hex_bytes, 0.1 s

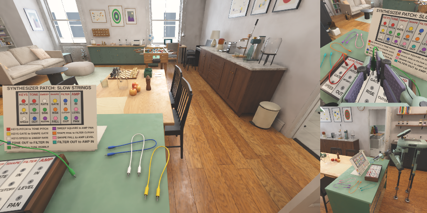R -533 259 235, -44 46 77, 87 0 50, 11. Base. Head -1 31. Camera 491, 0 51 86, 100 0 0

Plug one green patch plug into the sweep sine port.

7727658B981D8087FBFFF800800800800800
